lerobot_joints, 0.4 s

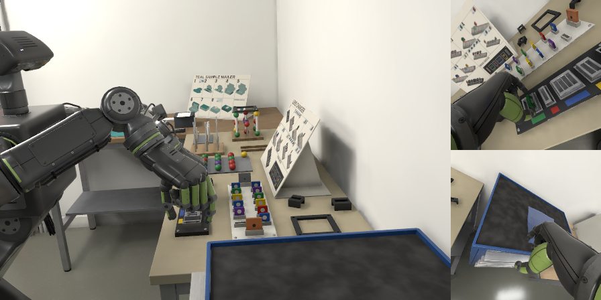R joints 104 72 -81 105 -109 88 -129, 492 -400 240, 0 1 -100, 93 -36 0, 36, tips 15 12 124, 15 81 125, 7 44 74, -10 40 66, -21 39 60. L joints 79 55 -86 125 46 -78 74, 460 183 58, 0 1 -100, -100 1 0, 26, tips 15 -18 124, 15 -75 126, 7 -44 68, -10 -42 60, -22 -41 54. Torso joints 389. Base. Camera 557 -1056 558, 1 96 -29, 100 -3 -6
{"right_j1.pos": 104.2, "right_j2.pos": 72.2, "right_j3.pos": -80.6, "right_j4.pos": 104.6, "right_j5.pos": -109.3, "right_j6.pos": 87.8, "right_j7.pos": -129.3, "right_grip.pos": 37, "right_thumb_x.pos": 15.0, "right_thumb_y.pos": 11.9, "right_thumb_z.pos": 124.2, "right_index_x.pos": 14.8, "right_index_y.pos": 81.4, "right_index_z.pos": 125.0, "right_middle_x.pos": 6.6, "right_middle_y.pos": 43.7, "right_middle_z.pos": 74.3, "right_ring_x.pos": -9.8, "right_ring_y.pos": 40.4, "right_ring_z.pos": 66.0, "right_little_x.pos": -21.0, "right_little_y.pos": 38.9, "right_little_z.pos": 59.8, "left_j1.pos": 78.7, "left_j2.pos": 54.8, "left_j3.pos": -85.8, "left_j4.pos": 125.0, "left_j5.pos": 46.4, "left_j6.pos": -77.8, "left_j7.pos": 73.5, "left_grip.pos": 28, "left_thumb_x.pos": 15.0, "left_thumb_y.pos": -18.1, "left_thumb_z.pos": 124.3, "left_index_x.pos": 15.1, "left_index_y.pos": -75.2, "left_index_z.pos": 125.5, "left_middle_x.pos": 6.8, "left_middle_y.pos": -44.1, "left_middle_z.pos": 68.0, "left_ring_x.pos": -10.4, "left_ring_y.pos": -41.6, "left_ring_z.pos": 59.5, "left_little_x.pos": -22.0, "left_little_y.pos": -40.6, "left_little_z.pos": 53.9, "t1.pos": 388.6, "forward.pos": 0.0, "left.pos": 0.0, "turn_left.pos": 0.0}

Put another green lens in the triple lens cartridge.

{"right_j1.pos": 104.7, "right_j2.pos": 71.9, "right_j3.pos": -80.4, "right_j4.pos": 104.2, "right_j5.pos": -109.0, "right_j6.pos": 88.3, "right_j7.pos": -129.6, "right_grip.pos": 37, "right_thumb_x.pos": 14.5, "right_thumb_y.pos": 12.2, "right_thumb_z.pos": 124.2, "right_index_x.pos": 14.8, "right_index_y.pos": 81.2, "right_index_z.pos": 124.9, "right_middle_x.pos": 6.7, "right_middle_y.pos": 43.8, "right_middle_z.pos": 73.6, "right_ring_x.pos": -9.9, "right_ring_y.pos": 40.6, "right_ring_z.pos": 65.9, "right_little_x.pos": -20.6, "right_little_y.pos": 38.8, "right_little_z.pos": 59.9, "left_j1.pos": 85.1, "left_j2.pos": 47.4, "left_j3.pos": -85.0, "left_j4.pos": 111.1, "left_j5.pos": 53.8, "left_j6.pos": -76.5, "left_j7.pos": 66.3, "left_grip.pos": 26, "left_thumb_x.pos": 15.0, "left_thumb_y.pos": -19.5, "left_thumb_z.pos": 124.3, "left_index_x.pos": 15.1, "left_index_y.pos": -74.8, "left_index_z.pos": 125.5, "left_middle_x.pos": 5.8, "left_middle_y.pos": -43.5, "left_middle_z.pos": 73.4, "left_ring_x.pos": -10.4, "left_ring_y.pos": -41.7, "left_ring_z.pos": 63.5, "left_little_x.pos": -21.7, "left_little_y.pos": -39.9, "left_little_z.pos": 58.0, "t1.pos": 384.2, "forward.pos": 0.0, "left.pos": 0.0, "turn_left.pos": 0.0}
